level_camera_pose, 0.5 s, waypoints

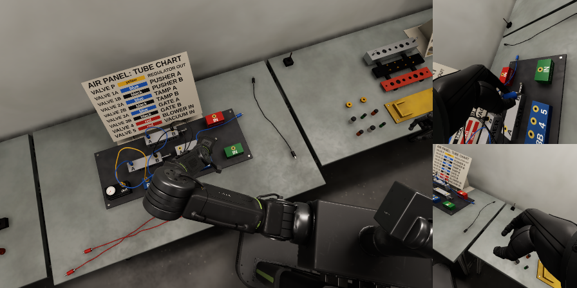R 643 840 348, -38 91 -18, -42 0 91, 15, tips 13 20 105, 13 58 105, 6 37 62, -8 34 55, -18 33 50. L -38 1036 358, -10 99 5, -36 1 -93, 4, tips 15 -27 104, 13 -49 105, 5 -38 53, -9 -36 47, -18 -35 43. Base. Camera 1220, -1 94 35, 100 1 0
R661710337462591482458500591015t500500500i500500500m500500500r500500500l500500500 L490759339490599505464501407004t500500500i500500500m500500500r500500500l500500500 B500500500

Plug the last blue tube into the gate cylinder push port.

R661710337462591482458500591014t500501500r500500499l500500499 L465754347440578517473500404000t501486496i502514494
